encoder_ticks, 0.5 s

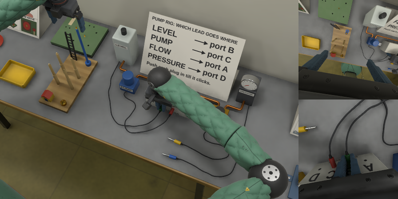R joints 93 40 -93 108 -88 89 -111, 739 -110 45, -1 0 -100, 1 100 0, 13. L joints 103 45 -73 93 -79 115 -128, 782 266 354, 0 0 -100, 0 -100 0, 110. Torso joints 476. Camera 55 -444 1411, 44 25 -86, 40 -92 -6
3111,2498,994,3273,1052,3061,780,13,3218,2555,1222,3104,1150,3360,593,110,476

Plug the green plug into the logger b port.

3112,2502,995,3279,1043,3056,783,28,3218,2556,1222,3105,1151,3361,593,110,476
